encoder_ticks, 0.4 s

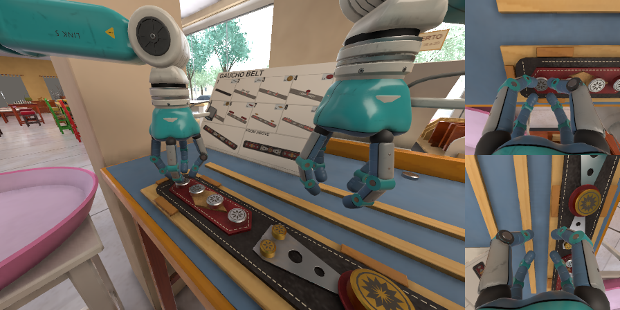R joints 77 36 -64 114 85 -98 -14, 366 -82 943, 0 0 -100, -27 96 0, 40, tips 0 -27 123, 27 0 123, 0 27 123, -27 0 123. L joints 78 52 -74 112 -94 85 1, 416 170 908, 0 0 -100, 27 -96 0, 26, tips 0 19 123, 20 0 123, 0 -20 123, -18 0 123. Torso joints 430. Base. Camera 168 18 1059, 91 18 -38, 19 -98 0
2923,2460,1320,3349,3012,938,1884,40,0,-27,123,27,0,123,0,27,123,-27,0,123,2930,2638,1203,3318,982,3010,2061,26,0,19,123,20,0,123,0,-20,123,-18,0,123,430,0,0,2048

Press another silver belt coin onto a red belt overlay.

2923,2459,1320,3349,3012,938,1884,41,0,-27,124,27,0,123,0,28,123,-27,0,123,2965,2654,1232,3329,1030,3044,2065,40,0,26,123,27,0,123,0,-26,123,-27,0,123,430,0,0,2048
